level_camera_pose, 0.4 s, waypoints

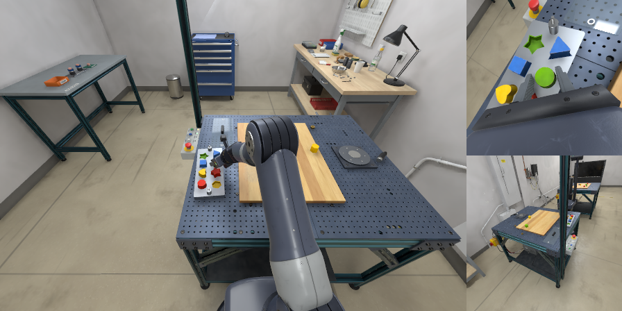R -87 644 647, -47 73 50, 73 1 69, 46. Base. Head 0 43. Camera 691, 0 68 73, 100 0 0
R478661412453573550573501569046 B500500500 E500500

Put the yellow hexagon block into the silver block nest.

R486651413452572550573501568059
